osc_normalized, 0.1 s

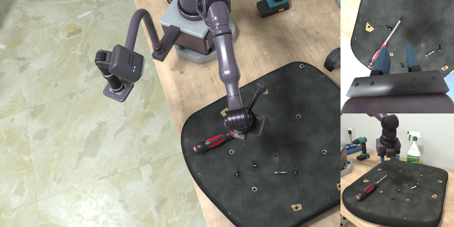R 347 -339 1087, -4 39 -92, 99 11 0, 35. Camera 595 -814 2228, -36 32 -88, 86 48 -18

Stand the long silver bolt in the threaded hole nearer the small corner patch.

[0.082, -0.041, -0.047, 0.087, -0.003, -0.207, 0.34]
